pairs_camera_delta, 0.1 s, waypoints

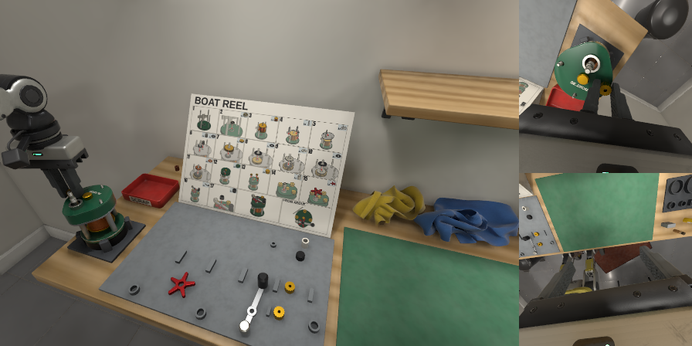R 396 5 199, 0 81 58, 97 13 -18, 110. L -405 39 544, 0 82 58, -100 0 0, 19. Base. Head 13 36. Camera 482, 0 -81 -58

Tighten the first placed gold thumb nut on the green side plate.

R: position x=+0 y=+0 z=+0 | L: position x=+0 y=-2 z=+0 rotation rx=+0.4 ry=+0.3 rz=+0.1 grip=-19 | base forward=+0 left=+0 turn_left=+0.0 | head pan=-0.2 tilt=-0.3
